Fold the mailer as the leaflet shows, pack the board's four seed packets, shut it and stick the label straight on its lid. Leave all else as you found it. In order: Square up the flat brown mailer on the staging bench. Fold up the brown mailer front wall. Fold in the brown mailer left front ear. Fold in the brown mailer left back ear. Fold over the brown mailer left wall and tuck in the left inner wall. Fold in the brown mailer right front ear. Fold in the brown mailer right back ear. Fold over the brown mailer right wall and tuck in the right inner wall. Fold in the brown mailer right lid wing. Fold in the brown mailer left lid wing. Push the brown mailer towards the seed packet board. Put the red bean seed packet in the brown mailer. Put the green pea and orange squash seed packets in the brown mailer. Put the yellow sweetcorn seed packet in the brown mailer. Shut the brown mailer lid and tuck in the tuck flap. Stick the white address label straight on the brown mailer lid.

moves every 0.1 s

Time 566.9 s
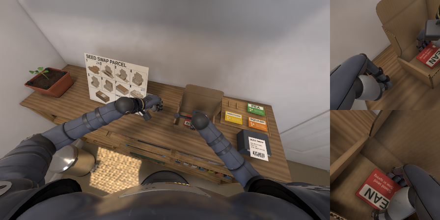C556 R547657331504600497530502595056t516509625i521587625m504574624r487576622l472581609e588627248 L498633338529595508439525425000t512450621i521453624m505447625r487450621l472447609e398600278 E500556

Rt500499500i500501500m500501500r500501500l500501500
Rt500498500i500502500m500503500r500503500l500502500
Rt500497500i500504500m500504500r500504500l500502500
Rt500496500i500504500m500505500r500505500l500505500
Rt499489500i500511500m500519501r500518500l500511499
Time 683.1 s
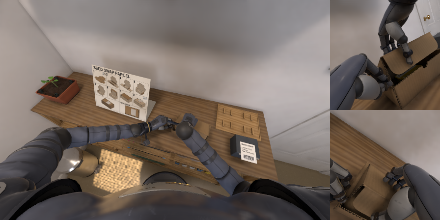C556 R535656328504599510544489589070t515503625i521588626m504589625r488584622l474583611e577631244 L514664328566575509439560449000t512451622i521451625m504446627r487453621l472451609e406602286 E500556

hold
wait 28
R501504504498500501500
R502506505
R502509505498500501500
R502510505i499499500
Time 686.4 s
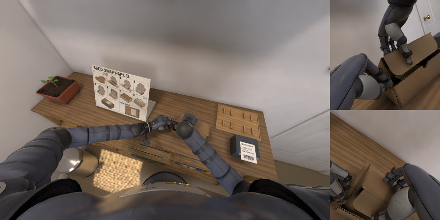C556 R535657329504600509544490589069t515503625i521587626m505588625r488583622l474583611e577631245 L514664329566575509439560449000t512451622i521451625m504446627r487453621l472451609e407602286 E500556

R502510504
R501511502497500501500t501508500r500501500
R501511501
R501509501497500501500t500509500i501499500m499500501
Rt500510500i501498500m499499501
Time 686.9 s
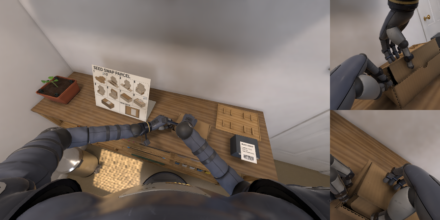C556 R535659328503600508544491590070t515503624i520587626m505588624r488584622l474584611e577631244 L514664329566575509439560449000t512451622i521451625m504446627r487453621l472451609e407602286 E500556

hold
Rt500508500i501498500m500499501
Rt500506500i501499500m500500501
Rt500505500i501500500
Rt500504500i500501500
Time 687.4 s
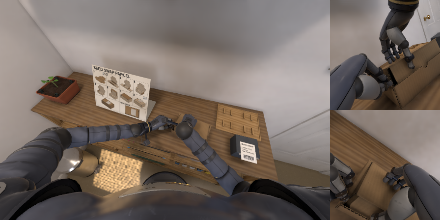C556 R535660328503600508544491590071t515502624i521587625m505588624r487584622l474584611e576631244 L514664329566575509439560449000t512451622i521451625m504446627r487453621l472451609e407602286 E500556

hold
R502505503t500504500i500501500m499501501
Rt500503501
Ri500501500
Rm500501501
Rt500507500i500499500m500500501
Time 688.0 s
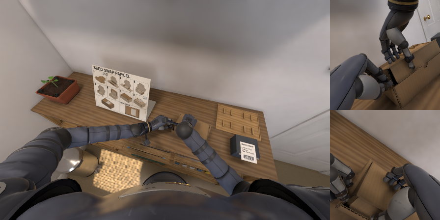C556 R535660328503600507544492590072t515501625i521588625m504589624r487584622l474584611e576631244 L514664328566575509439560449000t512451622i521451625m504446627r487453621l472451609e407602286 E500556

Rt500513500i500496500m500498501l499502499
Rt501522499i500491500m500496500r500499500l499502499
Rt501526499i500490500m500495501l499503499
Rt501519500i500493500m500496501
Rt500512500i500494500r500498500l499502498
Rt500506500i500497500m500497501r500499500
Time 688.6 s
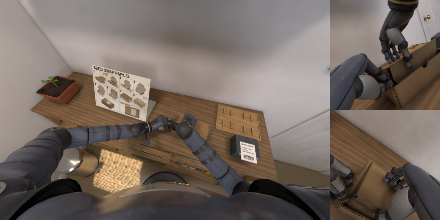C556 R535659328503600508544491590063t515509625i521586625m504588625r488583622l473584611e576631244 L514664328566575509439560449000t512451622i521451625m504446627r487453621l472451609e407602286 E500556

Rt500503500i500498500m500498501
Rt500502500i500499500
Rt500502500i500499500m500499501
Rt500503500i500501500
Rt500504500r500501500
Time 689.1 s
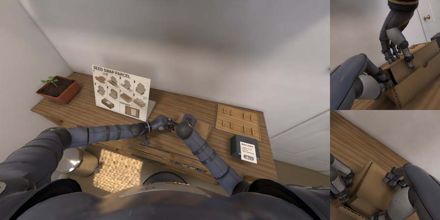C556 R535660328503600508544491590070t515502624i521586625m504588625r488582622l473585609e576631244 L514664328566575509439560449000t512451622i521451625m504446627r487453621l472451609e407602286 E500556

Rt500504500
hold
Rt500506500
hold
Rt500505500
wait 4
Rt500504501
Ri500501500m500500501
hold
Rt500505500
Rt500510500i500497500m500498500r500499500
Rt500515500i500495500m500497500
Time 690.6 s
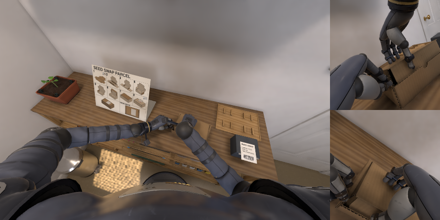C556 R535660328503600508544492590071t515502624i521586625m504588625r488582622l473585609e576631244 L514664328566575509439560449000t512451622i521451625m504446627r487453621l472451609e407602286 E500556

Rt500516500i500494500
Rt500512500i500497500
Rt500509500i500498500m500498500
Rt500506500i500499500
Rt500505500m500499501r500501500
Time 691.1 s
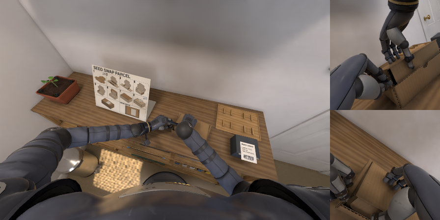C556 R535660328503600508544492590070t515503624i521586625m504588624r488582622l473585609e576631244 L514664328566575509439560449000t512451622i521451625m504446627r487453621l472451609e407602286 E500556

Rt500505500i500500501
Rt500505501
Rt500505501
Ri500500499
Rt500508500i500499499
Rt500514500i500496499m500497500r500499500
Rt501518500i500494500m500496500r500498500
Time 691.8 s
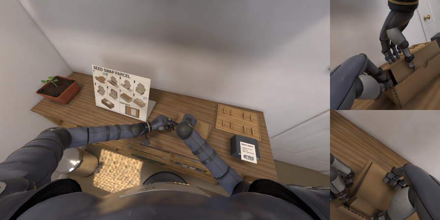C556 R535660328503600507544492590070t515502624i521586625m504589625r488583622l473585609e576631244 L514664328566575509439560449000t512451622i521451625m504446627r487453621l472451609e407602286 E500556

Rt500515500i500496500m500497500r500499500
Rt500510500i500498500
Rt500507500i500499500m500498500r500501500
Rt500505500i500500501
Rt500504500
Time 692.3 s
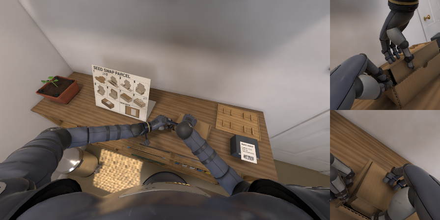C556 R535660328503600508544492590069t515503624i521586625m504589625r488582622l473585609e576631244 L514664328566575509439560449000t512451622i521451625m504446627r487453621l472451609e407602286 E500556

Ri500501500m500499500
Rt500505501m500499501
Rt500505501
Rt500504500
hold
R501504501498500501500t500509500i500498500m500498500e503499502
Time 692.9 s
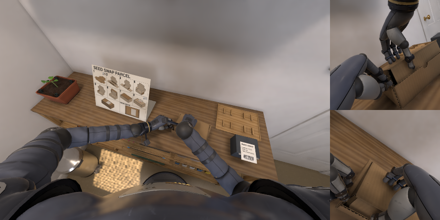C556 R535660328503600507544492590071t515501624i521587625m504588625r488582622l473585609e576631244 L514664328566575509439560449000t512451622i521451625m504446627r487453621l472451609e407602286 E500556

R501504499497500502500i500499500
R501504498496500502500t500507500m500498500
R500504496495500502500t500504500
R500505495i500499500
R500505495497500502500i500498500l500499500
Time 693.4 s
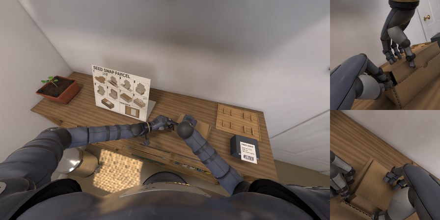C556 R534660326501600504544496590068t515506624i521588625m505591625r488582622l473585609e577631244 L514664328566575509439560449000t512451622i521451625m504446627r487453621l472451609e407602286 E500556

R500504494497500501500t500500501i500500501m499498500r500507500l500507500
R499504494497500501500t500498500i500502500m499498500
R501501502500500500500m499497501r500506500
hold
hold
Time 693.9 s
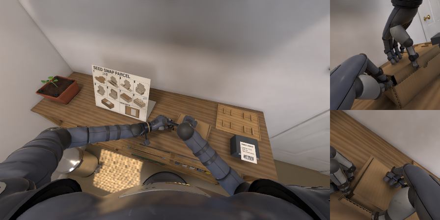C556 R534660325501600504544496590069t515505624i521589625m504589625r487589622l473590609e577631243 L514664328566575509439560449000t512451622i521451625m504446627r487453621l472451609e406602286 E500556

Rm501500500
Rm500501500
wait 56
R500501500499500500500
R500501497498500501500
R499501496498501501500
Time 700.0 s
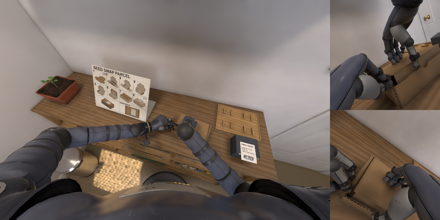C556 R534660324500600502544498590070t515505624i521590625m504590625r487589622l473590609e577631243 L514664328566575509439560449000t512451622i521451625m504446627r487453621l472451609e406602286 E500556

R500501496498501501500
R500501496498500501500
R500502497497500500500m500498500
R499502497497501500500m501497500
R499503496498501501500m500496500
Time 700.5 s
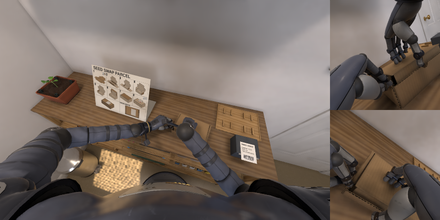C556 R533659321500600499545501589071t515505624i521590625m504592625r487589622l473590609e576631242 L514664328566575509439560449000t512451622i521451625m504446627r487453621l472451609e406602286 E500556

R499503496498500501500m500495500
R499503497498500501500m500495500
R499504497
R499505497498500501500m500496500
R499505497
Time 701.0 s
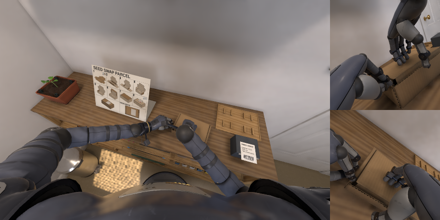C556 R533660318499600497545503589069t515505624i521590625m504589625r487589622l473590609e576631240 L514664328566575509439560449000t512451622i521451625m504446627r487453621l472451609e407602286 E500556

R500505497
R500506498
R500507499
R500507500m500499500
R501506501
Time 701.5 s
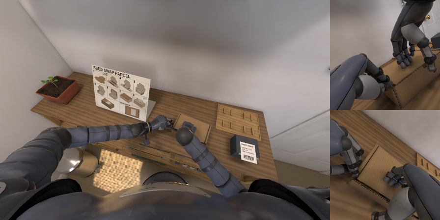C556 R532663316499600497545504589069t515505624i521590625m504587625r487589622l473590609e576631238 L514664328566575509439560449000t512451622i521451625m504446627r487453621l472451609e406602286 E500556

R501504501m500500501
R501503501m500501501
hold
hold
Rm500501500
Rm500502500
hold
Rm500502501
Ri500499500
Rm499503501
hold
hold
hold
Rm500503501
hold
Rm500504501
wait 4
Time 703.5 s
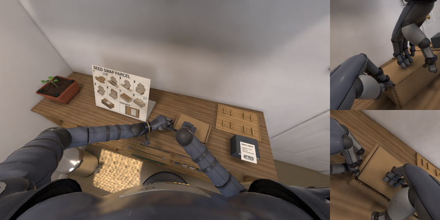C556 R532663316499600497545503589069t515505624i521589625m504589625r487589622l473590609e576631238 L514664328566575509439560449000t512451622i521451625m504446627r487453621l472451609e407602286 E500556

Rm500504501
hold
Rm500505501
hold
hold
hold
hold
hold
hold
hold
Rm499505501
hold
Rm499506501
hold
Li499506498
hold
hold
Rm500506500
hold
hold
hold
Rm500505501
hold
hold
hold
Rm500505501
hold
hold
hold
hold
hold
hold
hold
hold
hold
Rm500504501
hold
hold
hold
hold
hold
hold
hold
hold
hold
hold
hold
hold
hold
hold
hold
hold
hold
hold
hold
hold
hold
hold
hold
hold
hold
hold
hold
hold
hold
hold
hold
hold
hold
hold
Rm500504501
hold
hold
hold
hold
hold
hold
hold
hold
hold
hold
hold
hold
hold
hold
hold
hold
hold
hold
hold
hold
hold
hold
hold
hold
hold
hold
hold
hold
hold
hold
hold
hold
Rm500503500
hold
L500513500
Rm500503501
hold
L500514500
hold
hold
hold
hold
hold
hold
hold
hold
hold
hold
hold
hold
hold
hold
hold
Rm500503501
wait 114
Rm499502500
hold
hold
hold
Rm500502501
hold
hold
hold
hold
Rm500502501
hold
Rm501502501
hold
hold
hold
hold
hold
hold
hold
Rm500502501
hold
hold
hold
hold
hold
hold
hold
hold
hold
hold
hold
hold
hold
Rm499503500
hold
hold
hold
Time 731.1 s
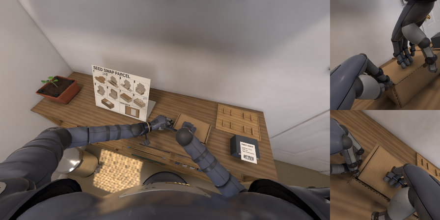C556 R532663316499600497545503589069t515505624i521589625m504590625r487589622l473590609e576631238 L514665328566575509439560449000t512451622i522450625m504446627r487453621l472451609e407602286 E500556

Rm500502501
R501502502 L500513500
R502496501 L500507500
R503489501 L500499500
R504484500m500499500 L500491500
R503484498e503499504 L499486500t504502500i499501499r500496500l500496500
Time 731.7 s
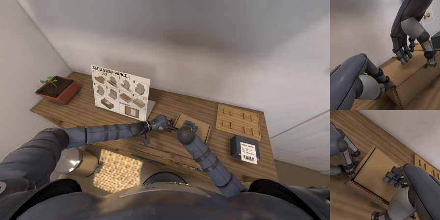C556 R533658315498600496545504589070t515505624i521589625m504591626r487589622l473590609e575631237 L513662327564577508437558448000t512452622i521453625m504446626r487453621l472451609e404601284 E500556

R502489498 L498488500t504501500
Lt504499500i500501499m500505498l500497500
Lt505494499i500502499m500506498
Lt505493498i500503498m500506497
Lt504498500i500500499m501504498
